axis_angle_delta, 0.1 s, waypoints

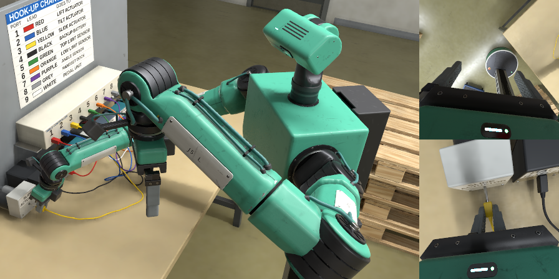R 763 -301 841, 29 -19 -94, -59 -81 -2, 15. L 505 319 1403, 0 0 -100, 0 -100 0, 110. Base. Camera 606 988 1968, -25 -79 -56, -97 25 8

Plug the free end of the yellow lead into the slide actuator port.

right position: 0.8 -0.7 0.0; rotation: 0.07 0.78 0.63 1.0; gripper: 0.0
left position: 0.0 0.0 0.0; rotation: 0.38 -0.93 -0.01 0.1
base: 0.1 0.1 0.0
